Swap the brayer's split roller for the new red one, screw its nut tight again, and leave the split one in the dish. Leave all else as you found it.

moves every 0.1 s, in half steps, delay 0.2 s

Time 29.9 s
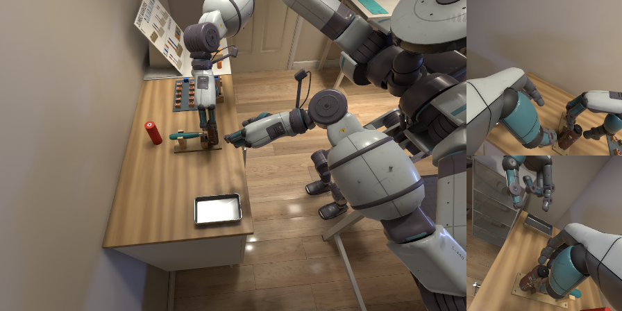C555 R478636383500600500493500400027t521534653i534581655m509582654e535567504 L503619357446564555571500570036t522480654i521403655m508445593e609619252

R498500500500468500500t500504500m500501500e473556493
R498504500500446500500t500507498i499497499m500497499
R498504500500422500500t502523492i498489496m500489495
R496502497502404500500t504536485i497482493m499482492
R497502495502396500500t503532487i498483494
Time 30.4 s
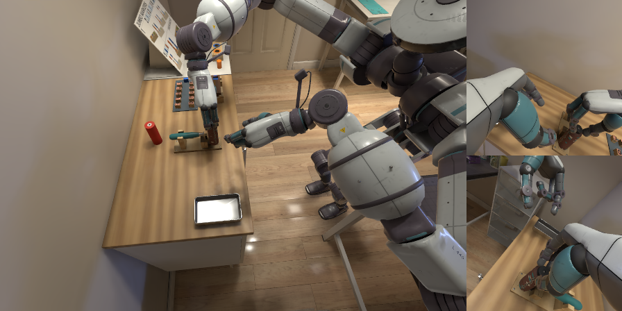C555 R478636383500600500518500402019t522538653i534576655m509578654e530579503 L503619357446564555571500570036t522480654i521403655m508445593e609620252

R499502494502392498500e464516376
R501502496504392499500t502530488e475496370
R501502494504392501500t502528490i497486495m500485494
R501502496504394501500t502525491i497488496m500486495
R501504496506408501500t501522493i497490497m500489496e502474403
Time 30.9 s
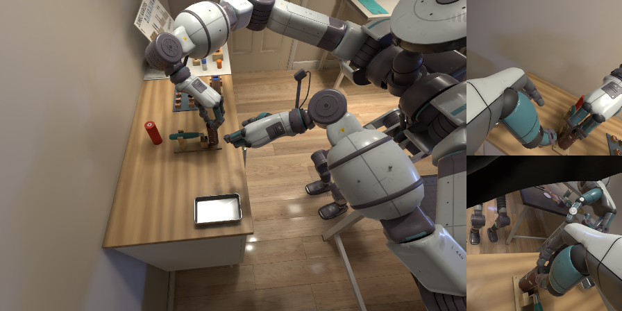C555 R477636383500600498591499458014t522541652i535574654m508576654e520586476 L503619357446564555571500570036t522480654i521403655m508445593e609619252

R503504494506424503500t501519494i498491497m499490496e520426416
R503504496504430503500t500515495i498493498m500492497e533404422
R502504500504422503500t500514496i499494498m500493497e541404426
R502504500504412503500e539420440
R502504500504404503500t500516495i499493498m500491497
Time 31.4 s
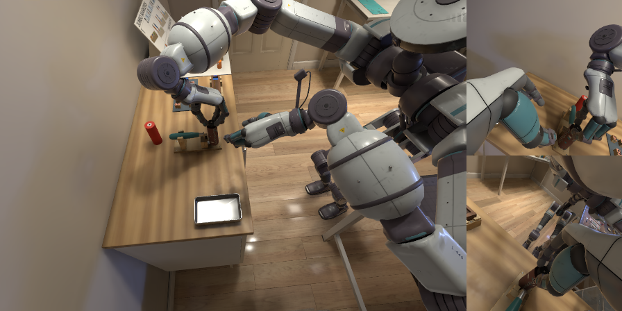C555 R478636382501600498593500537015t522540653i534574654m508576654e522575453 L503619357446564555571500570036t522480654i521403655m508445593e609620252

R500504500502398502500t501518494
R500504502502394502500t501519494i498492497m499491496e517464517
R502504502501392504500m499490496
R504504501501390504500t500519494
R504504501500390502500t501522493i498491497m500489496e517466568
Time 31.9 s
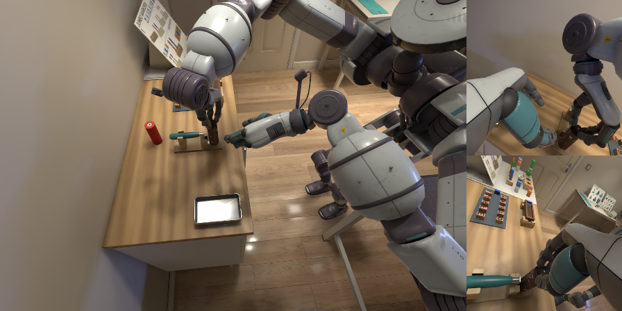C555 R478636382501600499530500596015t522540653i534574654m509576654e529561448 L503619357446564555572500570036t522480654i521403655m508445593e609620252

R502506502500392502500t501523492i498490496m500488495e510482585
R502504502500392502500t501524492e496516609
R502506502498390502500t501523492e485552627
R502506502498390502500t501524492i498489497e479586638
R501504504498392500500e483602637
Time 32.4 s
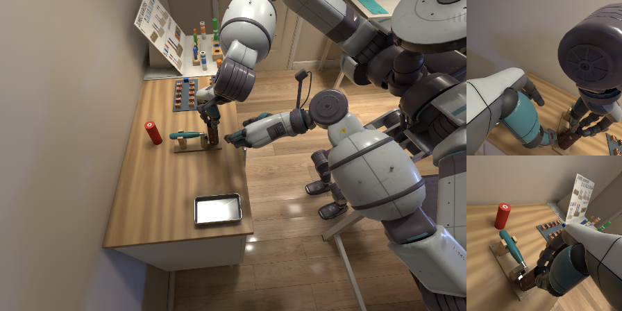C555 R478635382500600501435500576015t522540653i534574654m509576654e531557467 L503618357446564555572500570036t522480654i521403655m508445593e609619252

R499504504496392499500t501525491
R499504504496396499500t500523492
R502504502496402501500t500521492i498490496m500488495
R502504502496408499500t500520494i498491497m500489496
R500504502496414499500t500519494m500490496e511544555
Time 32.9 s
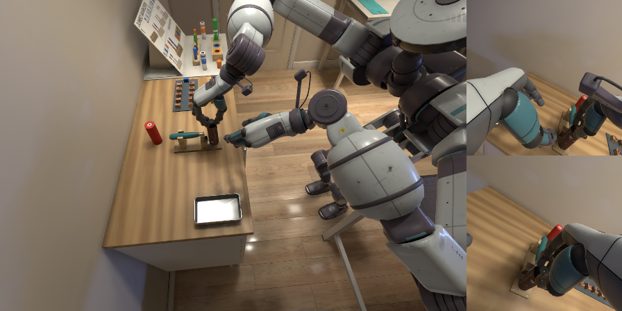C555 R478635383500600502401501487015t522540653i534574654m509576654e529577499 L503619357446564555571500570036t522480654i521403655m508445593e609620252

R498504502496422499500t500519494i498492498
R498502502496436499500t500518495
R498504500496452497500t500517495i498493498m499491497
R498504500496472497500t500515495
Rt500514496i499495498m500493497
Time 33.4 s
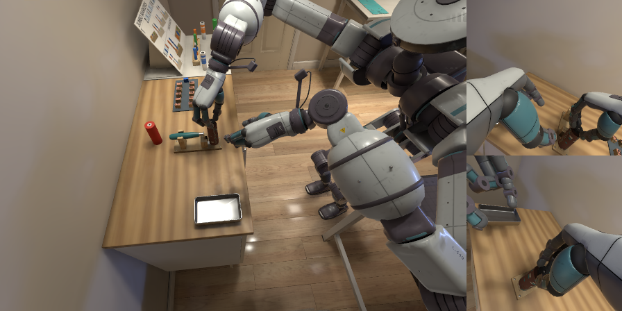C555 R478635383499600501436500423015t522540653i534574654m509576654e531588512 L503619357446564555571500570036t522480654i521403655m508445593e609620252

R500504500t500513496
R500504500500500500500
Rt500515495i499494498m500492497
Rt500514496
Rt500506499i499498500m500497499
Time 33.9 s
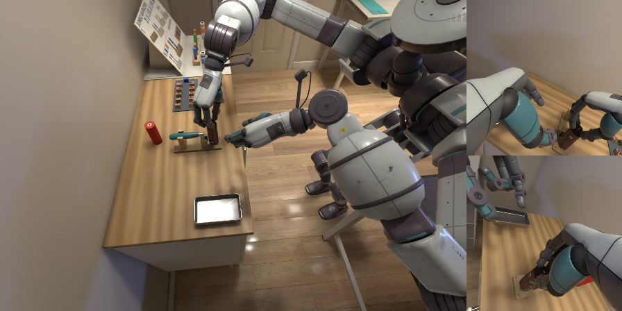C555 R478636383499600500447499415016t522539653i534574654m509576654e531591513 L503619357446564555571500570036t522480654i521403655m508445593e609620252

R500502500500502498500t500499500i500501500m500501500
R500502500500506498500
R500502500500508500500t500499500i500501500m500501500e502488498
R500502500500516500500i500501500m500501500e503484496
R500500500500526500500t500498500i500503500m500502500
R500502500500546500500t500494500i500508500m500506500e499486492
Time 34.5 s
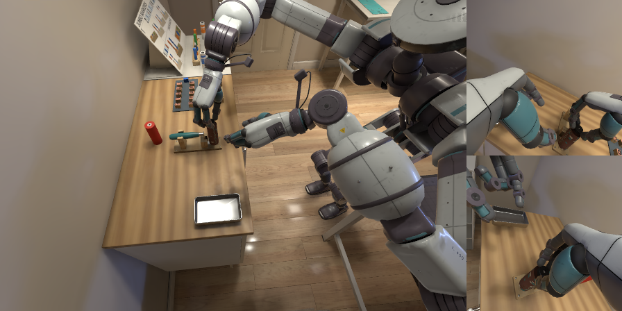C555 R478636383500600500444500417019t522538653i534576654m509578654e531590513 L503619357446564555571500570036t522480654i521403655m508445593e609620252

R502502500502564500500i499509500m500506500e492492478
R502500498502578500500t500496500i499505500m500504500e484496465
R503500496502590500500t500499500
R501500496502598500500
R501500494504602501500
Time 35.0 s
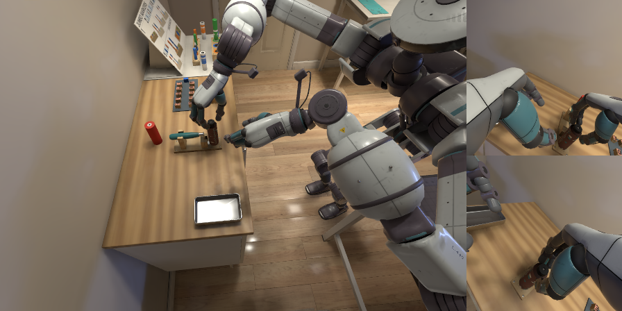C555 R478636383501600500412501453033t521532653i534585654m509584654e530587509 L503619357446564555571500570036t522480654i521403655m508445593e609620252

R501498496504606501500e476460388
R501498496504608501500
R501500496504608501500e490454381
R501502496506608499500
R500498498506610499500e496474390
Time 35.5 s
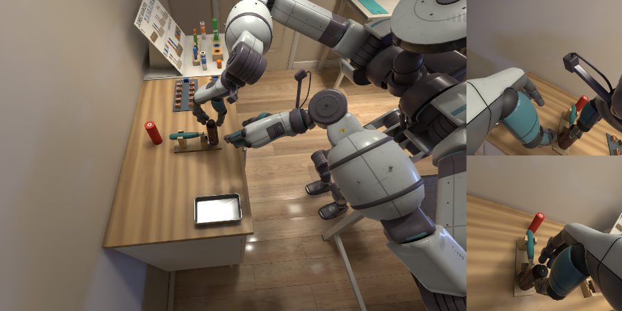C555 R478636383501600498411501545033t521532653i533584654m509584654e524579485 L503619357446564555571500570036t522480654i521403655m508445593e609619252

R498502498504608499500e512452394
R498498498504608499500e526432395
R500496498502608498500e529440403
R498494498502608498500e522466420
R496496499500608498500e512488443
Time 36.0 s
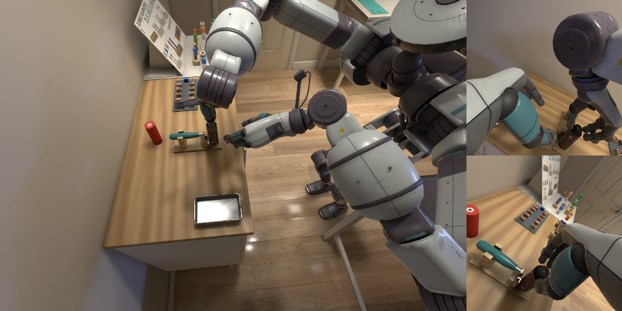C555 R478636382500600499491501600033t521532653i533584654m509584654e525567458 L503619357446564555571500570036t522480654i521403655m508445593e609619252

R496498499500608498500e499508467
R498498500498608498500
R498500500498608498500e488520522
R498500502498608498500
R500498502496608497500
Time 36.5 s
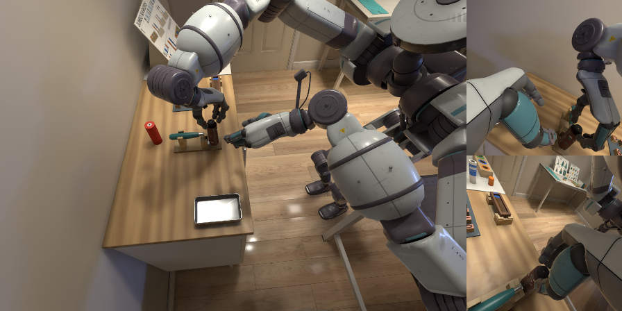C555 R478636382499600501579501561033t521532653i533584654m509584654e527565446 L503619357446564555571500570036t522480654i521403655m508445593e609619252

R500500502496606497500e489520600
R500500502496604497500e487540626
R499500504496606499500e494542641
R499496504494608499500
R502494502494608499500
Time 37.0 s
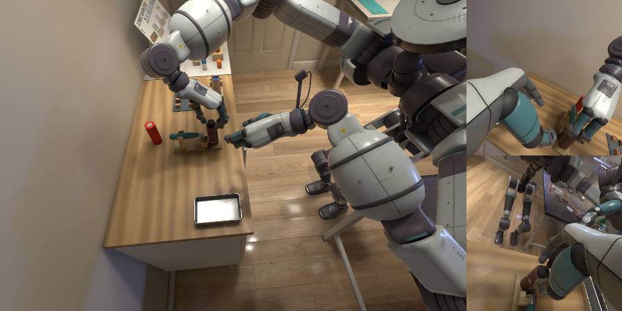C555 R478636382499600502595501467032t521532653i533584654m509584654e525570466 L503619357446564555571500570036t522480654i521403655m508445593e609620252

R504492501494606501500e542470611
R504496501496598501500e538488602
R502498500494584501500e533492581
R500498500494562501500e527492557
R500496500496542501500e518494536
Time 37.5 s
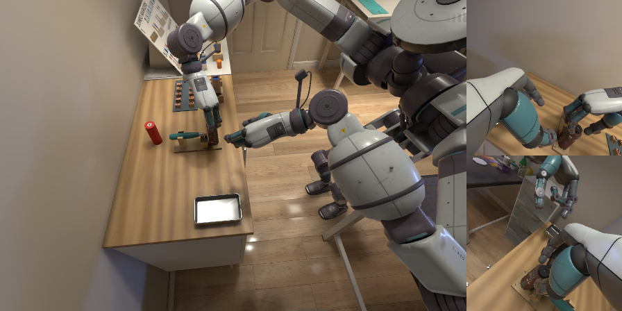C555 R478636383500600503526502403032t521532653i533584654m509585654e532567495 L503618357446564555572500570036t522480654i521403655m508445593e609620252

R500498498496522501500
R500498498
hold
hold
Rt500502500i500499500m500498500e497508504
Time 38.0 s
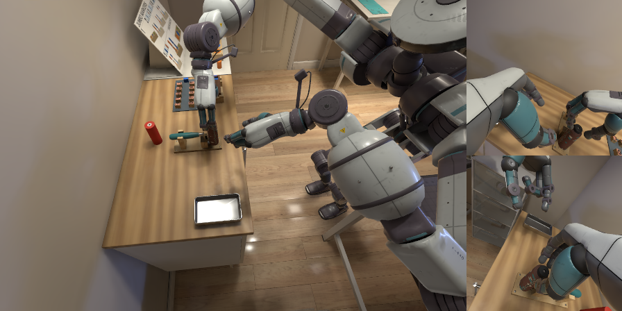C555 R478636383500600500492500400032t521532653i533584654m509585654e536565504 L503619357446564555571500570036t522480654i521403655m508445593e609620252

R502500498502498500500t500505500i500495500m500496500
R500502498502494500500i500492500m500496500e491520503
R500500498500490500500t500504500i500496500m500496500e487530504
R498502502500482500500t500504500i500495500m500496500e481544503
R498500500500470500500m500496500e474554496
